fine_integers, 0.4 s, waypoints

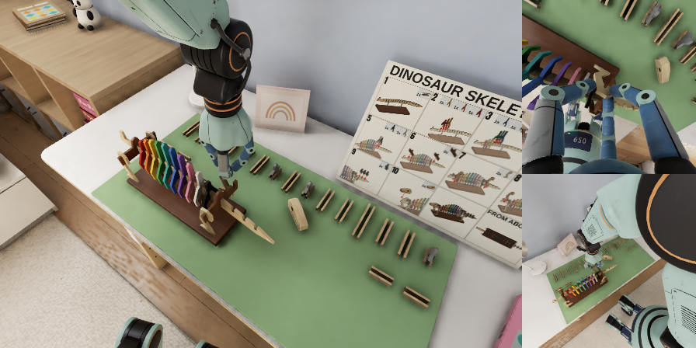R 412 -85 156, -2 1 -100, -32 -95 0, 18, tips 0 -31 147, 9 4 145, -10 4 145. Base. Camera 69 -253 600, 60 18 -78, 29 -96 0
41178,-8479,15591,-30958,5140,249,1821,0,-3067,14662,899,414,14499,-977,447,14481,0,0,0

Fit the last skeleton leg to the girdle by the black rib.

39955,-9572,14992,-30946,5134,202,372,0,-3049,14658,533,364,14357,-640,302,14334,-4,-8,-1
